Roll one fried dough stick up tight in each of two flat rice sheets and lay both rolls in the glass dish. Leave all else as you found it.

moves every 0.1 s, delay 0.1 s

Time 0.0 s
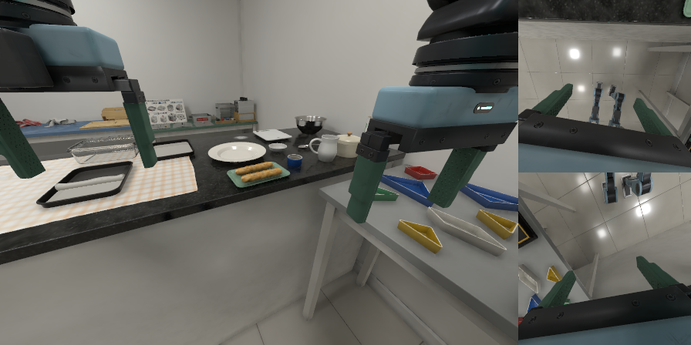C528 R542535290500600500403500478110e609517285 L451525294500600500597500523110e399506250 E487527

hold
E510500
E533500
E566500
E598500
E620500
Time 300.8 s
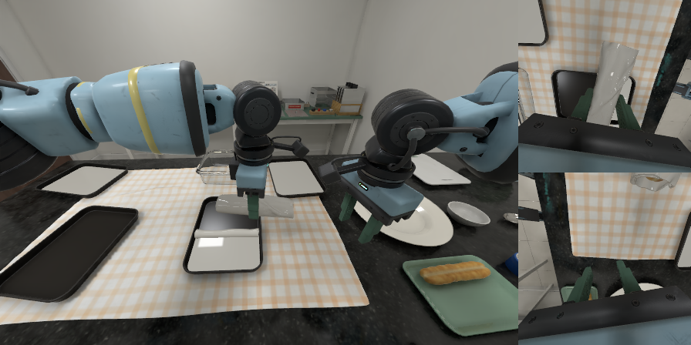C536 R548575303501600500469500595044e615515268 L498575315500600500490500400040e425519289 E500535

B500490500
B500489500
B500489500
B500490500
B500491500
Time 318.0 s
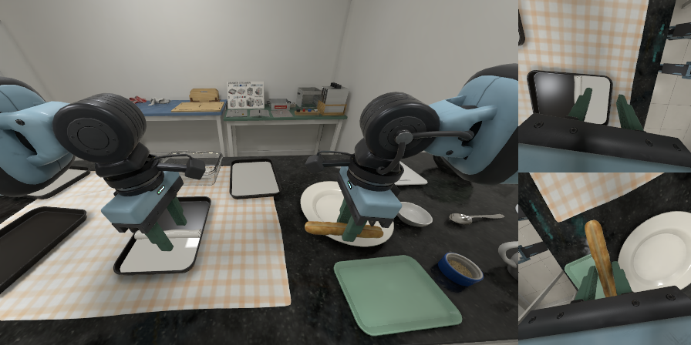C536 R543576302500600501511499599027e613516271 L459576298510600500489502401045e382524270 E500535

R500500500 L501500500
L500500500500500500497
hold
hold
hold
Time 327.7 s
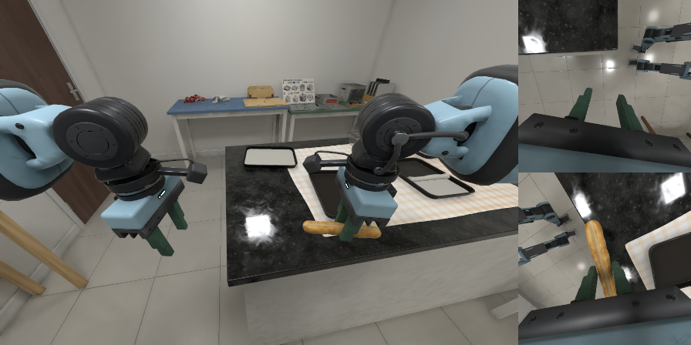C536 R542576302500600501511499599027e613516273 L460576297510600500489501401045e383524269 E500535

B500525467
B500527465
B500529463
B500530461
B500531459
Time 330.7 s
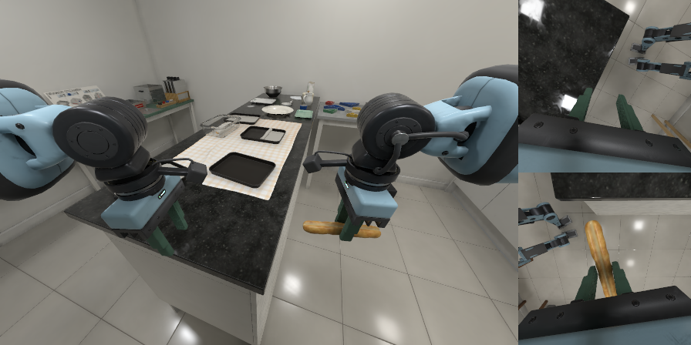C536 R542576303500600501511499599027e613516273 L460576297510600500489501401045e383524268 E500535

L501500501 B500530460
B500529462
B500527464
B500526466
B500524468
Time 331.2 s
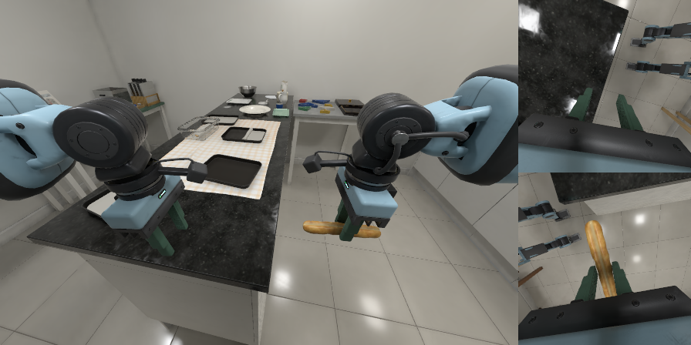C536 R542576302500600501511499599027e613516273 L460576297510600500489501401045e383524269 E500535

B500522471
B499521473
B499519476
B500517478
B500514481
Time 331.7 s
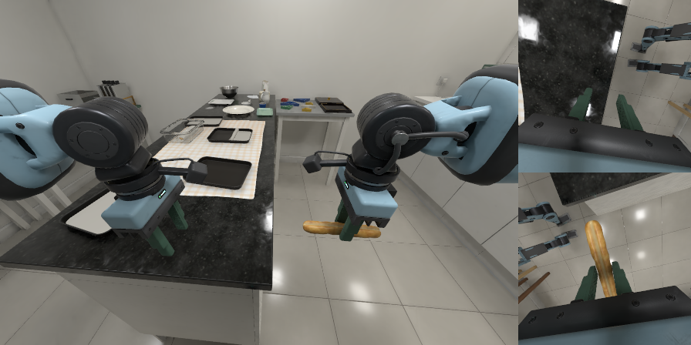C536 R542576302500600501511499599027e613516272 L460576297510600500489501401045e383524269 E500535

B500512483
B500511486
B500509489
B499506492
B499504495
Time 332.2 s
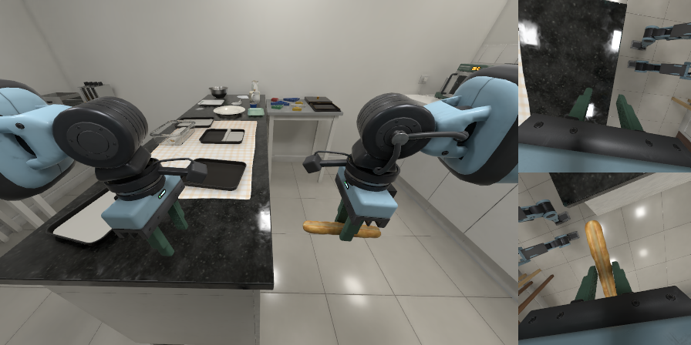C536 R542576302500600501511499599027e613516272 L460576297510600500489501401045e383524270 E500535

hold
B500501499
B501503499
B501506499
B500509499
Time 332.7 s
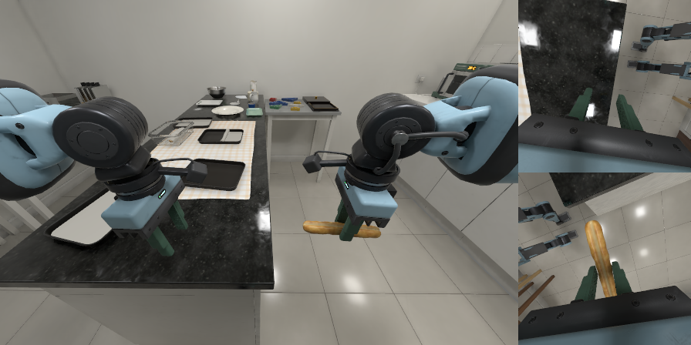C536 R542576302500600501511499599027e612516271 L460576297510600500489501401045e382524270 E500535

B500511499
B500514498
B500516498
B500519497
B500521497
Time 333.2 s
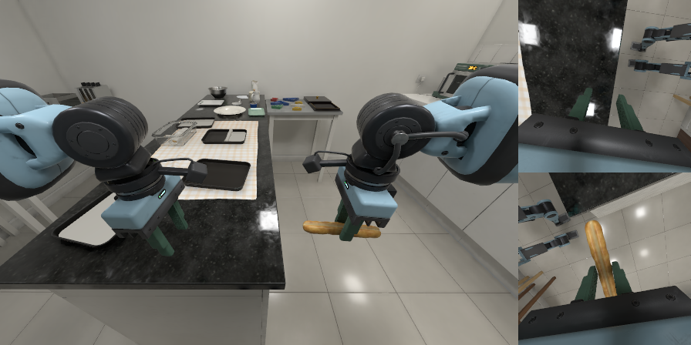C536 R542576302500600501511499599027e613516271 L460576297510600500489501401045e383524270 E500535

B500524497
B501526497
B501528496
B501529496
B500531496
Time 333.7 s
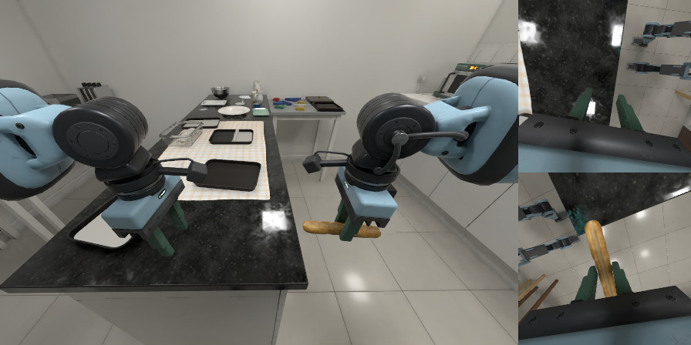C536 R542576302500600501511499599027e614516271 L460576297510600500489501401045e384524270 E500535

B500533496
B500534495
B501535495
B501537495
B501538495
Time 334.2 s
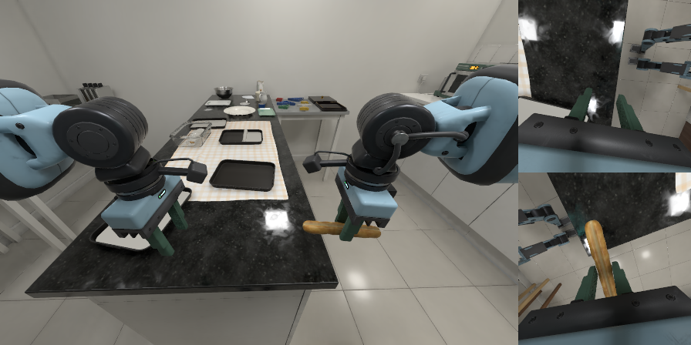C536 R542576302500600501511499599027e614516271 L460576297510600500489501401045e384524270 E500535

B501539495
B501539495
B500539495
B500539495
B501540495
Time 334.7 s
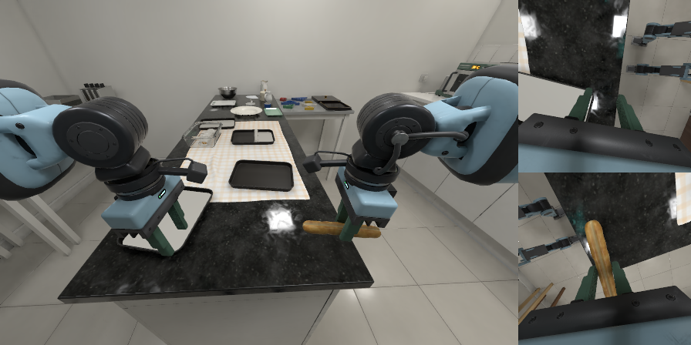C536 R542576302500600501511499599027e614516271 L460576297510600500489501401045e384524270 E500535

B501540494
B501539494
B501539495
B500538495
B500537495
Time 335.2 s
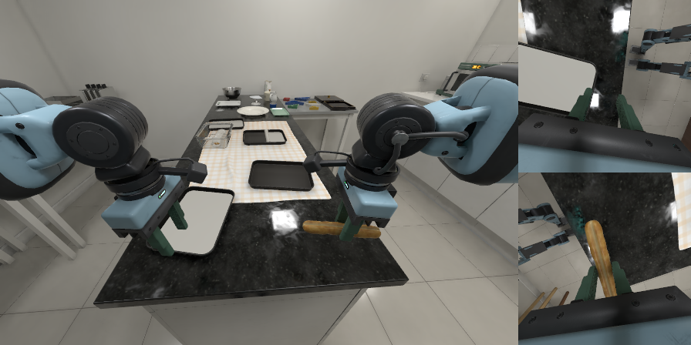C536 R542576302500600501511499599027e614516271 L460576297510600500489501401045e384524270 E500535

B501536495
B501535496
B501533496
B500532496
B500530496
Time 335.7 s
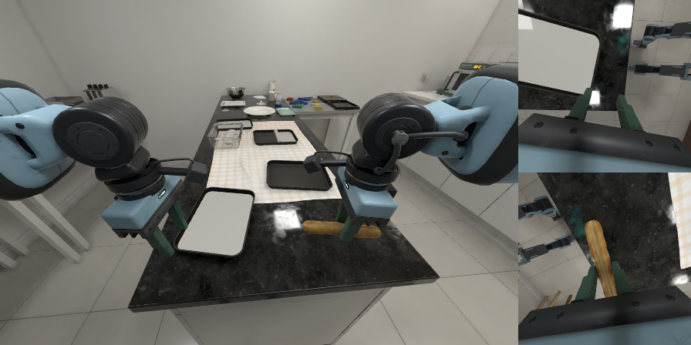C536 R542576302500600501511499599027e614516271 L460576297510600500489501401045e384524270 E500535

B500528496
B501526496
B501524497
B500522497
B500519497
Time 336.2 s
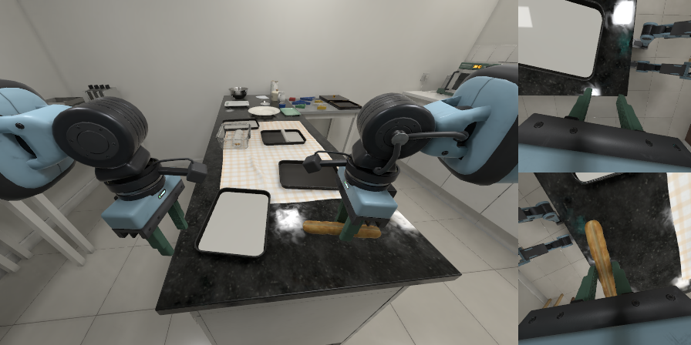C536 R542576302500600501511499599027e614516271 L460576297510600500489501401045e384524270 E500535

B500517498
B500515498
B500512498
B501509499
B500506499
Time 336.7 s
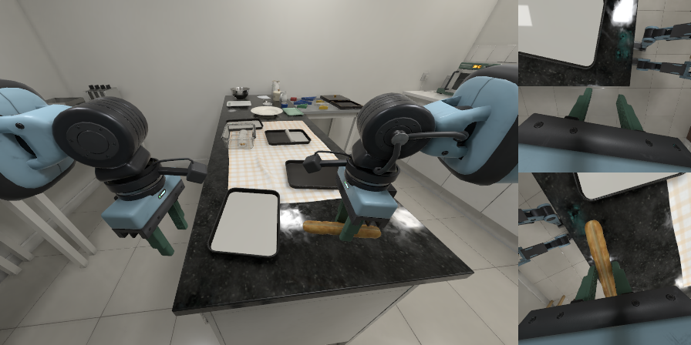C536 R542576302500600501511499599027e613516271 L460576297510600500489501401045e383524270 E500535

B500504499
hold
hold
hold
hold
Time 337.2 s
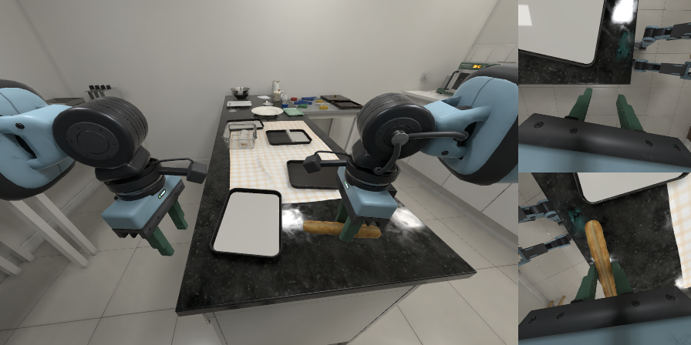C536 R542576302500600501511499599027e612516271 L460576297510600500489501401045e382524270 E500535

B506500500
B520500500
B533500500
B536500500
B528500500
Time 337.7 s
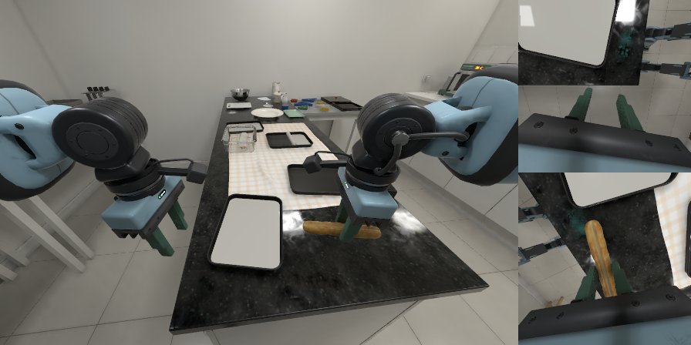C536 R542576302500600501511499599027e612516269 L460576297510600500489501401045e382524268 E500535

B512500500
hold
hold
hold
hold
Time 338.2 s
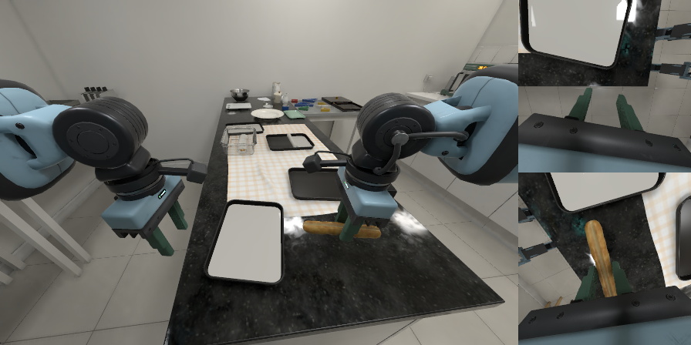C536 R542576303500600501511499599027e612516272 L460576297510600500489501401045e382524271 E500535

hold
hold
R499500499
R493504501
R486508503
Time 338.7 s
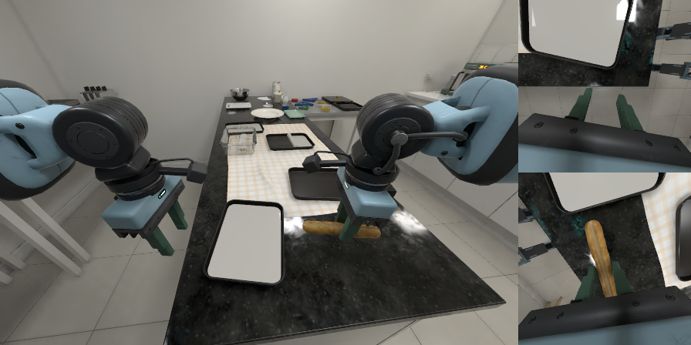C536 R542577303500600501511499599027e612516272 L460576297510600500489501401045e382524270 E500535

R482510503
R480510503
R478511504500499500500
R475512505
R472513506e475501515
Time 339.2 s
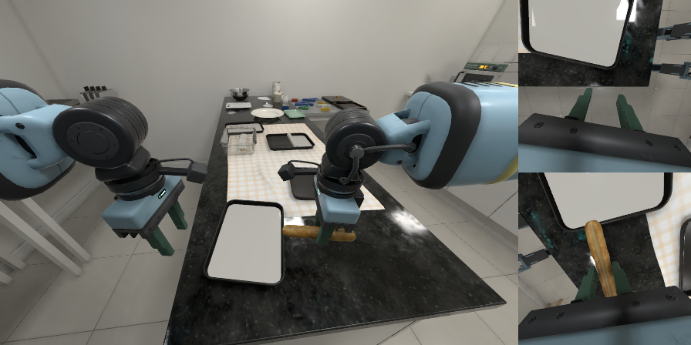C536 R531582304500600500511500599027e604517278 L460576297510600500489501401045e382524270 E500535

R469514506500499501500
R468514506
R467515507
R467513509
R468512509
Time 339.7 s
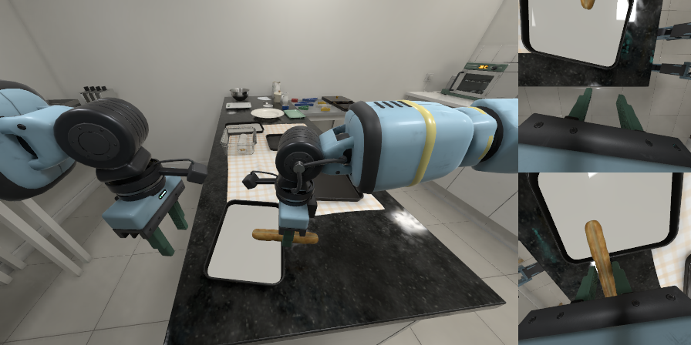C536 R514590308500600500510500600027e588520287 L460577297510600500489501401045e382524270 E500535

R472511508e471504508
R475509506
R477507505
R479506505
R482507506
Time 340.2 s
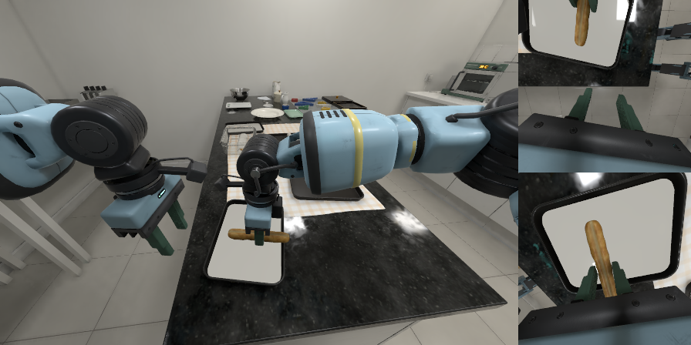C536 R499595311500600500510500600027e573522291 L460576297510600500489501401045e382524270 E500535

R484506506
R491504503
hold
R500500500
hold
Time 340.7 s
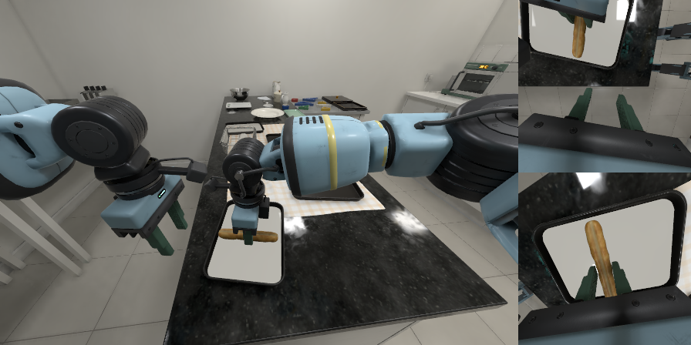C536 R494597313500600500510500600027e566525292 L460576297510600500489501401045e382524270 E500535

hold
R500501500
R500503501500499500500
R500504501
R500505501
R500505501
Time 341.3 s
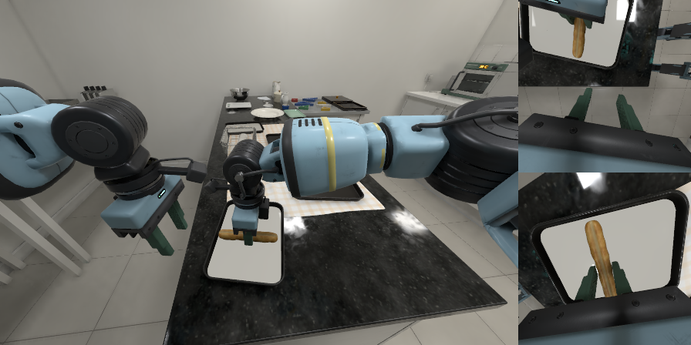C536 R494598314500600500509500600027e566526293 L460576297510600500489501401045e382524270 E500535

R500505501
R500503500
hold
hold
hold
R500500500500500499515 L500500500500500500497
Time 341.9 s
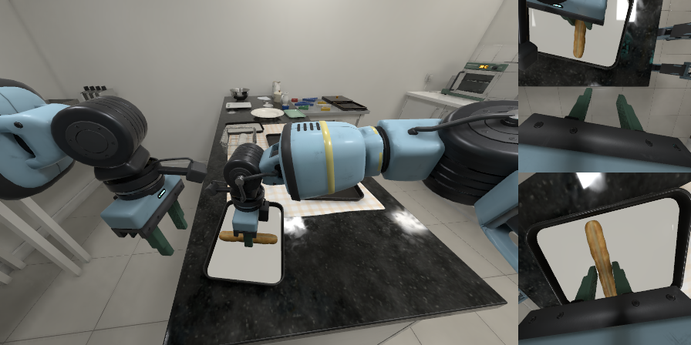C536 R494600314500600500509500600027e566527293 L460576297510600500489501401045e382524270 E500535

R500500500500500499514 L500500500500500500496
R500500500500500500500 L500500500500500500508
hold
hold
R500499500
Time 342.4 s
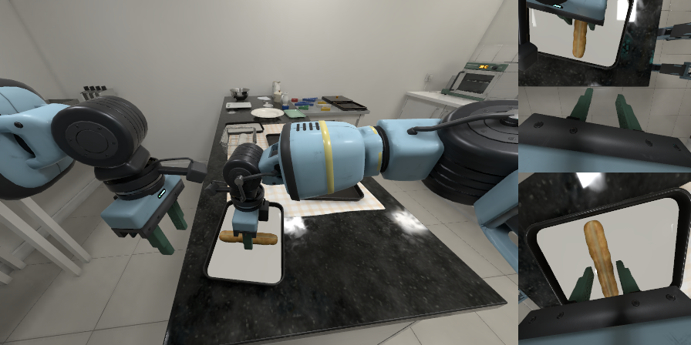C536 R494600314500600500509500600041e566527293 L460576297510600500489501401042e382524270 E500535

R501497501
R503494502500500501500
R505492501
R506492500500500502500
R507492499
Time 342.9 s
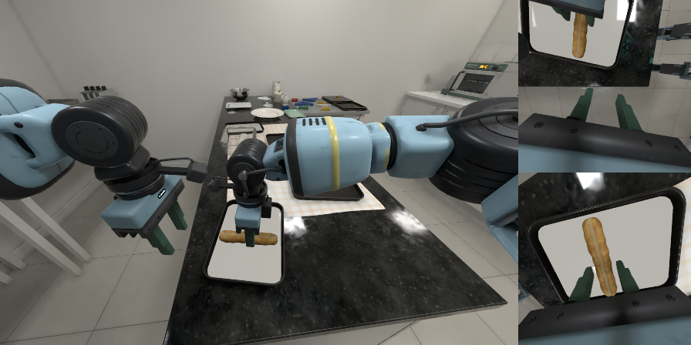C536 R496597314499600500509500600041e567526293 L460576297510600500489501401042e382524270 E500535

R508492499500500502500
R508492498500500502500 L501502501
R507493497500501502500 L503506502
R508495495500501503500 L505510503
R510496492500500503500 L506511503500499499500
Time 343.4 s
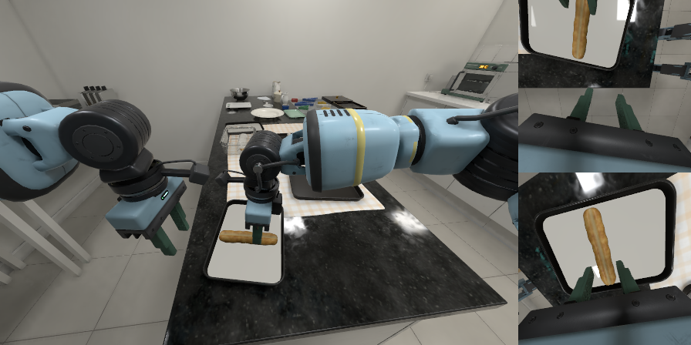C536 R500593313495600501510500600041e574524291 L461578297510600500489501401042e383525271 E500535

R512496489500500503500 L507513503
R511497486500500503500 L508514502
R509498485500500503500e516494494 L509515502499500499500
R507499485500500502500 L511517502499499499500
R505501486 L513517502500499499500
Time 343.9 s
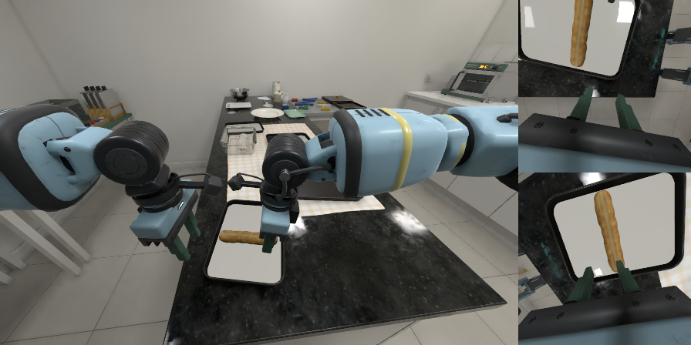C536 R505592306489599501510500600041e584522289 L465586299511599499490500400042e385528274 E500535

R503503487 L514517501
R502505489 L514515501e512502509
R503507490 L513514500
R503508491 L513512501
R501507492500500501500 L512510501
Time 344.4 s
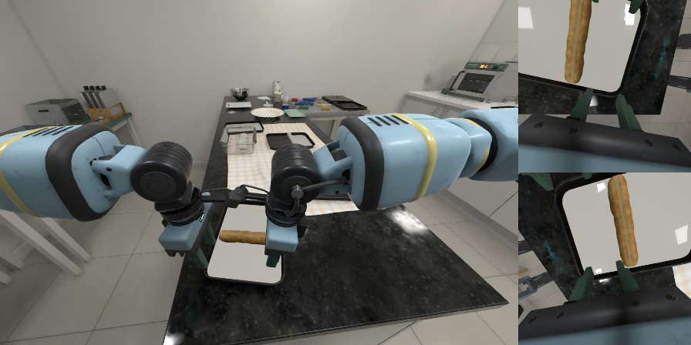C536 R507594300489599501510500600041e587521288 L472593299512599499491500400042e391530279 E500535

R500507493 L511509501
R501507493 L510508500
R500505495 L507507500
R500502498
hold
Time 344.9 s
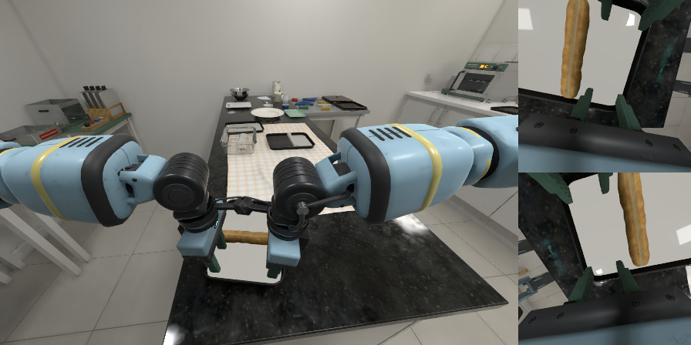C536 R507597296488599501510500600041e588523288 L477598299512599499491500400042e396532283 E500535

L500499500
hold
hold
R500501500 L500501500
R500504500 L500504499
R499507500 L500507499
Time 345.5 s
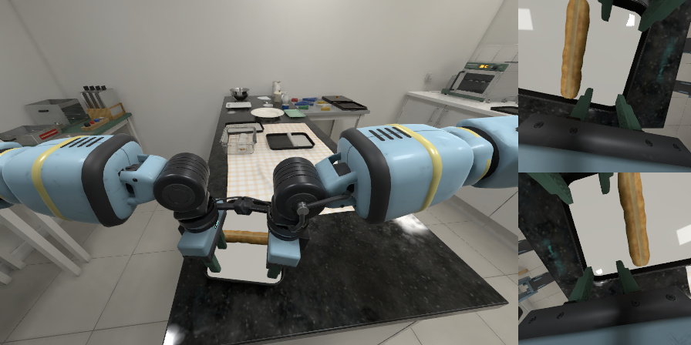C536 R507597296488599501510500600041e588523288 L478598300512599499491500400042e397532283 E500535

R499509500 L500508499
R500509500 L500508499
R500509499500499500500 L500508498
R500508499 L500507499
R499507500 L500507499500500500497
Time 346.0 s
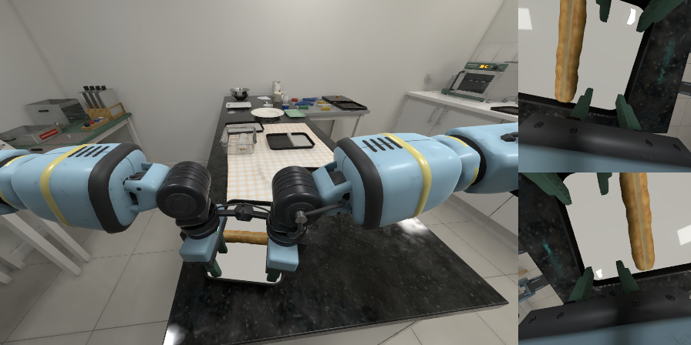C536 R507601296488599501509500600041e587525289 L478602299512599499491500400042e397534284 E500535

L500506499500500500496
R500505500 L500505500
L499504500499500500503
R500504500
hold
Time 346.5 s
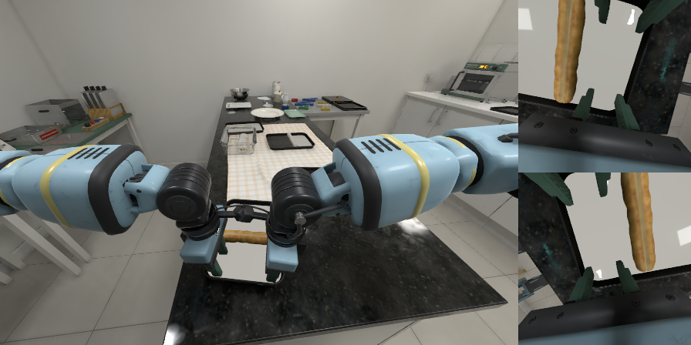C536 R507601297488599502509499600041e587525289 L478602299512599500491501400038e397534284 E500535

hold
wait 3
R501504500500500500500
hold
hold
R500504500500500500497 L500504500500500500497
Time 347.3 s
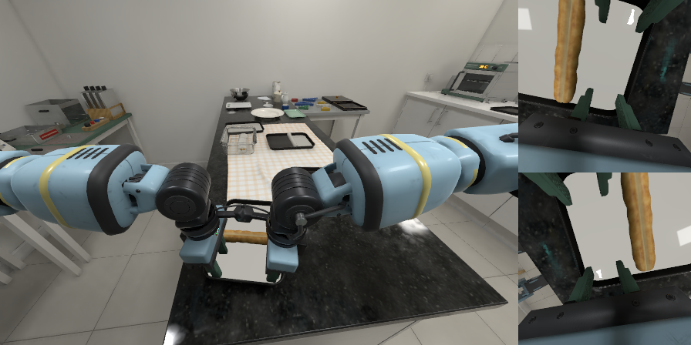C536 R507601297488599502509499600041e587525289 L478602299512599500491501400041e396534284 E500535

hold
R500504500500500500497
hold
hold
L499504500500500500497
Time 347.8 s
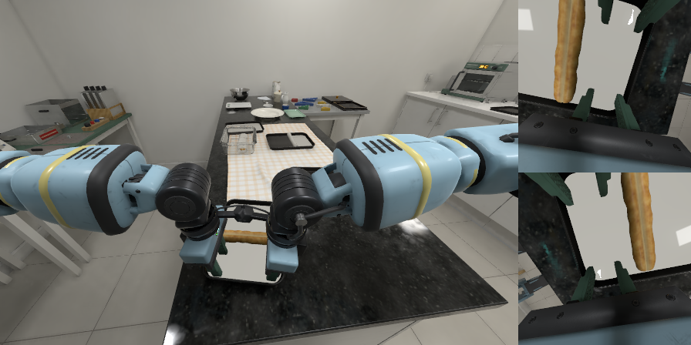C536 R507601296488599502509499600036e587525289 L478602299512599500491501400038e396534284 E500535

hold
hold
R501503501500500500497 L500504501499500500497
R501504501500500500508
hold
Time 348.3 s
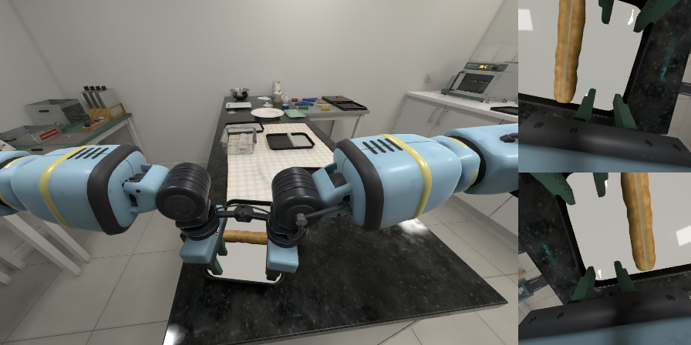C536 R507601297488599502509499600033e587525289 L478602299513599500491501400033e396535284 E500535

hold
R500504501500500499497 L499504500500500500497
L499504501500500500508
R500504501500500500500
hold
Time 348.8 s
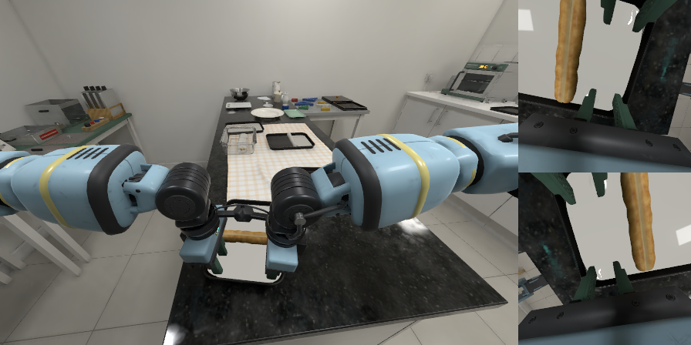C536 R507601297488599502509499600031e587525289 L478602299513599500491501400031e396535284 E500535

R500504501500500500497 L500504500500501501497
hold
R500503501500500500497 L499504500500500500497
hold
R500504500500500500497 L499504501499500500497
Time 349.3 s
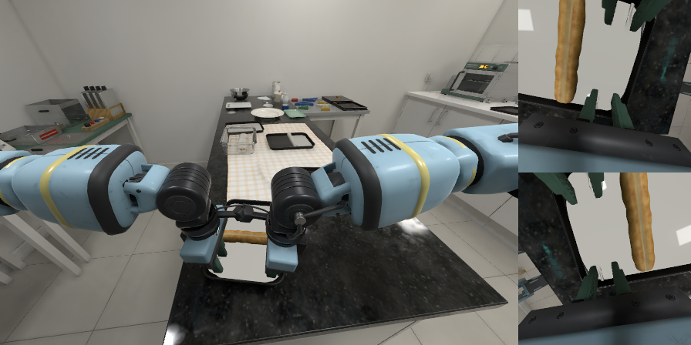C536 R507601297488599502509499600026e587525289 L478602299512599500491501400025e397535284 E500535

hold
hold
L500504500
R501504501500500500497 L500504500500500500497
L500504500500500500508
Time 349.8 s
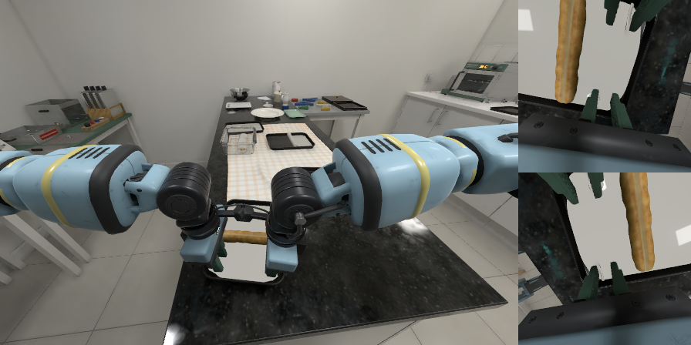C536 R507601297488599502509499600020e587525289 L478602299512599500491501400020e397535284 E500535

hold
hold
R500504501500500500497 L499504500499500500497
hold
L499504500500500500497
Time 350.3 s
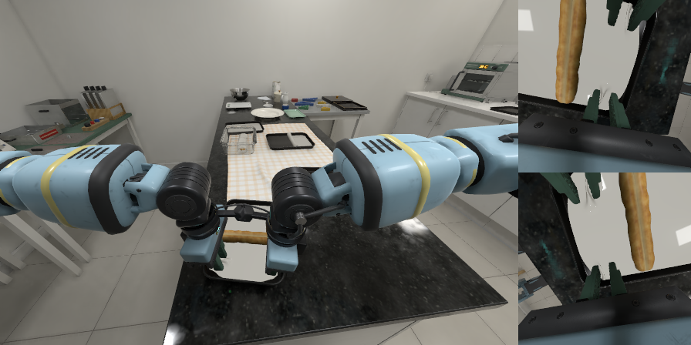C536 R507601297488599502509499600017e587525289 L478602299512599500491501400018e396535284 E500535

hold
hold
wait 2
R501504501499500500497 L500504500499500501497
hold
R500504501499500500497 L499504501499500500497
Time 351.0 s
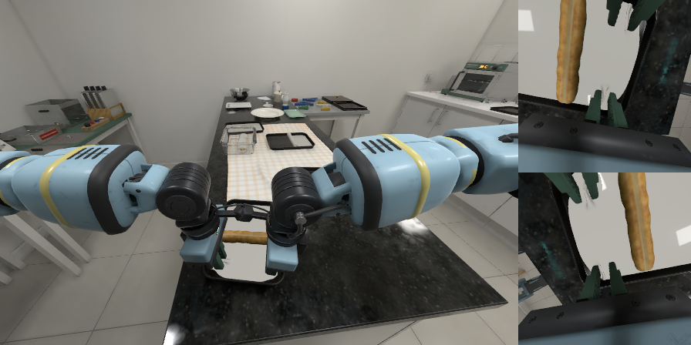C536 R507601297488599502509499600015e587525289 L478602300512599500491501400013e397535284 E500535

hold
R500504500500500500497
hold
hold
hold
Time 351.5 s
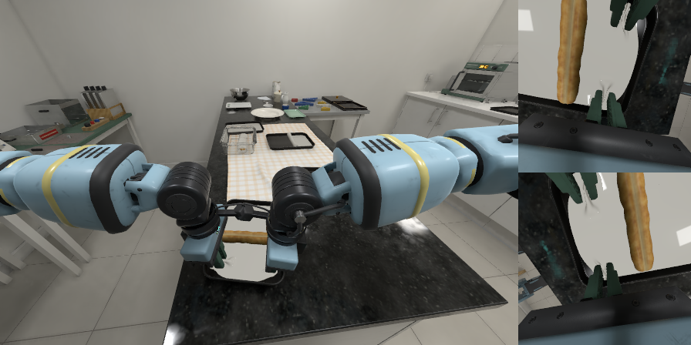C536 R507601297488599502509499600009e587526289 L478602300512599500491501400011e396535284 E500535

R501504500499500499497 L499505500499500500497
R501505501 L500504501499500500507
R500504501500500500503
R501504500500500500500
R501504500500500500497 L499504500500500501497
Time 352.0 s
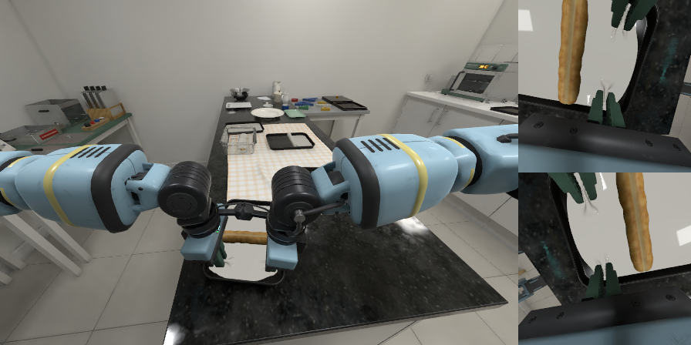C536 R507601298488599502509499600007e587526289 L478602300513599499491501400008e397535284 E500535

hold
hold
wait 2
R501505501499500499507
L499505500
R501504500
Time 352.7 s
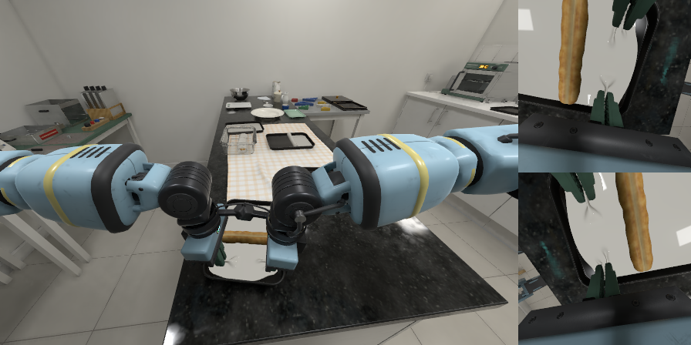C536 R507601298488599502509500600005e587526289 L478602300512599500491501400004e397535284 E500535

L499504500
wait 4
R501502501500500500500 L499502501
R502500501 L499499501499500500500
R502498501500500501500 L499497501
R502496501 L499494502
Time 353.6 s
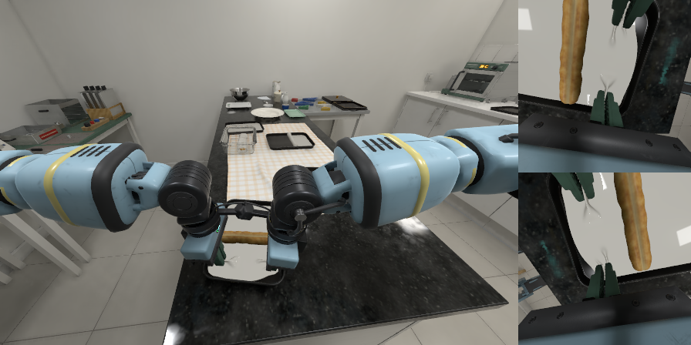C536 R507601298488599501509500600005e587525289 L478601300512599499491500400004e397535284 E500535

R502494500 L499493502
R502493501499501501500 L499493502499500500500
R501493502497501501500 L499493503497500500500
R500492503495500501500 L500493504496500501500
R500492504494500500500 L500493505494500501500
